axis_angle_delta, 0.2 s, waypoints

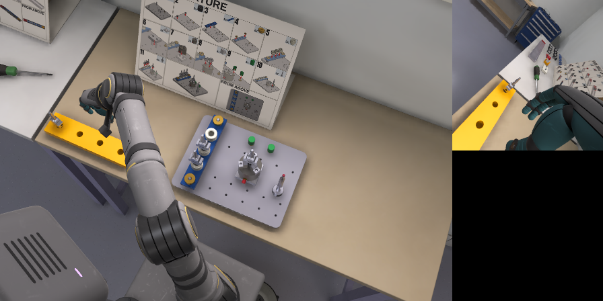R 314 415 156, -1 -1 -100, 7 100 -1, 42, tips 13 12 105, 18 67 106, 3 67 105. Base. Camera 9 -63 1126, 34 16 -93, 44 -90 1

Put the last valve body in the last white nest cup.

position: -1.5 5.9 -0.4; rotation: 0.07 -0.23 -0.97 2.1; gripper: 4.2; thumb: 0.0 -0.1 0.0; index: 0.0 0.0 -0.1
base: 0.0 0.0 0.0
